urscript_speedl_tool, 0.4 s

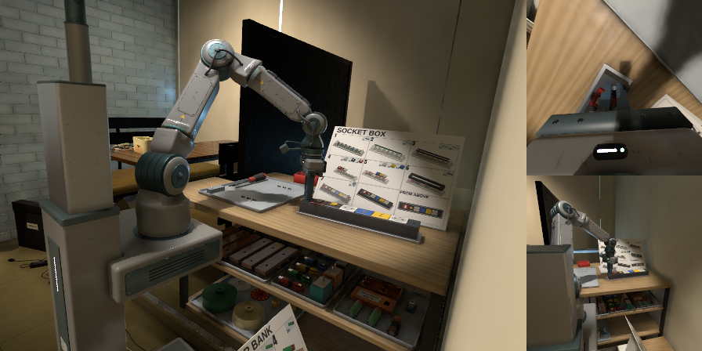R 156 266 914, 0 100 0, -10 0 100, 8. Base. Camera 323, 1 22 97, 100 -5 0

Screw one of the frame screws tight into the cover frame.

speedl(in_tool([0.000, -0.002, 0.002, 0.01, 0.00, 0.57]), a=5)
rq_move(255)
set_base([0.000, 0.000, 0.000])
